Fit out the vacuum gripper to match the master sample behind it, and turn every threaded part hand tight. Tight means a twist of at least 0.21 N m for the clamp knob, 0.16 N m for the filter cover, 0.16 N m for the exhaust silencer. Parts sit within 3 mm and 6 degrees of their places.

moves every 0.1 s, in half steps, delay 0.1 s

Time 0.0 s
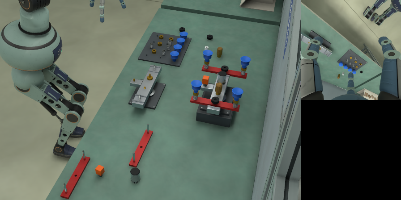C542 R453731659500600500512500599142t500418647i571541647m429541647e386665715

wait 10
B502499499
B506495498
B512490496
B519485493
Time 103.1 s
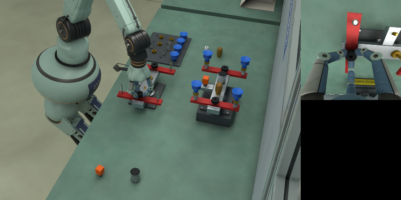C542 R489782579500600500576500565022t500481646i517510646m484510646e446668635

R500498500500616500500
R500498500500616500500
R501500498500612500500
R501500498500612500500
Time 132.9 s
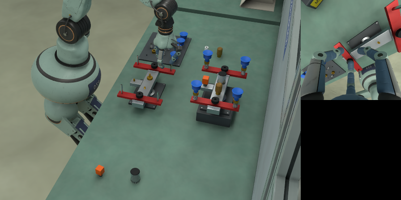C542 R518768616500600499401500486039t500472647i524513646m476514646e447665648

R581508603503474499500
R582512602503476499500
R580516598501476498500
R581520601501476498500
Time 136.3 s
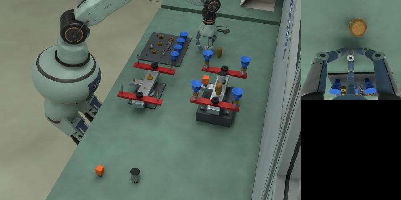C542 R569800683500600500423500436031t500478647i521512647m479512647e492700668

Rt500505500i495498500m505497500
Rt500506500i495497500m506497500
Rt500505500i495497500m506497500
Rt500505500i495497500m505497500
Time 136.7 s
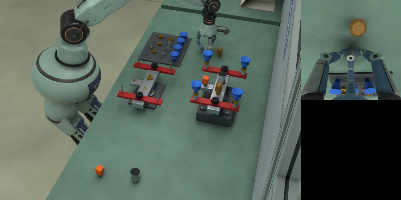C542 R569800683500600500423500436017t500485647i515509647m486509647e492700668

R500502500t500501499i498499499m502498499
Rt500507496i491495494m509494494
Rt500513493i484491490m517490489
Rt500517491i479488487m521488486
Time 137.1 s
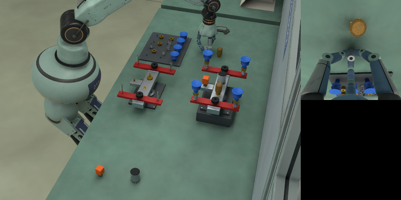C542 R569800683500600500423500436013t500486647i514508647m487507647e492700668

Ri481489488
R500496500
R499488497
R493478492m519488487
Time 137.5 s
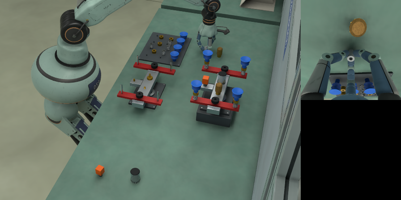C542 R569799683500600500423500436011t500487646i512507646m488507646e492700668

R484468483
R466460466500502500500
R450456449
R433452434500502500500
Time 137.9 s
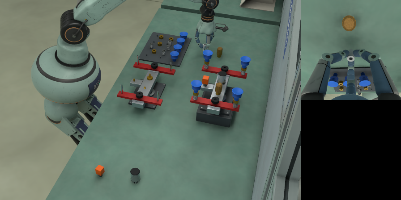C542 R566793679500600500423500436011t500487646i512507646m488507646e488694665

R422450425500504500500
R416452420
R416456418499502502500i482488488
R418460419499504502500
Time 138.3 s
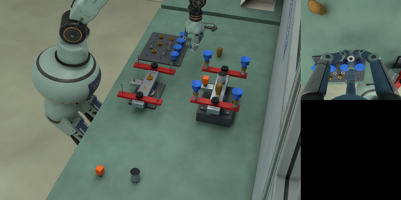C542 R549783662501600500422501438011t500487646i512508646m489507646e472678658

R415462417
R415466417498504504500
R413470416
R413474416501502503500
